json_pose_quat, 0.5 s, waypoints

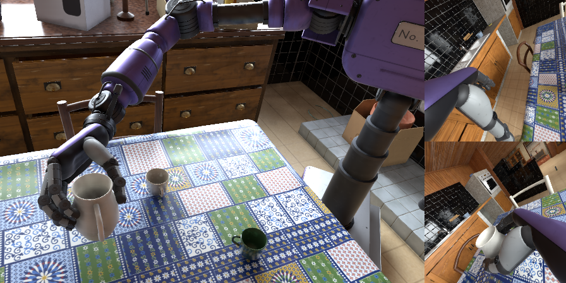R 902 -708 901, 54 80 -26, 83 -55 0, 88, tips 26 23 218, 37 133 219, 6 142 219, -23 143 213, -48 136 191. L 781 -8 1053, 0 0 -100, -100 0 0, 168, tips 26 18 216, 37 -182 218, 7 -183 219, -22 -184 213, -49 -181 180. Camera 1336 -330 1546, -76 -21 -61, -36 93 13
{"right": {"position": [0.902, -0.708, 0.901], "rotation": [0.287, -0.699, -0.374, -0.537], "gripper": 0.088, "thumb": [0.026, 0.023, 0.218], "index": [0.037, 0.133, 0.219], "middle": [0.006, 0.142, 0.219], "ring": [-0.023, 0.143, 0.213], "little": [-0.048, 0.136, 0.191]}, "left": {"position": [0.781, -0.008, 1.053], "rotation": [0.001, 0.707, -0.707, -0.001], "gripper": 0.168, "thumb": [0.026, 0.018, 0.216], "index": [0.037, -0.182, 0.218], "middle": [0.007, -0.183, 0.219], "ring": [-0.022, -0.184, 0.213], "little": [-0.049, -0.181, 0.180]}}

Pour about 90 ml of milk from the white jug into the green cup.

{"right": {"position": [0.896, -0.688, 0.911], "rotation": [0.290, -0.698, -0.380, -0.533], "gripper": 0.073, "thumb": [0.028, 0.057, 0.213], "index": [0.036, 0.116, 0.217], "middle": [0.007, 0.131, 0.218], "ring": [-0.022, 0.139, 0.213], "little": [-0.048, 0.135, 0.191]}, "left": {"position": [0.780, -0.008, 1.053], "rotation": [0.000, 0.707, -0.707, 0.000]}}
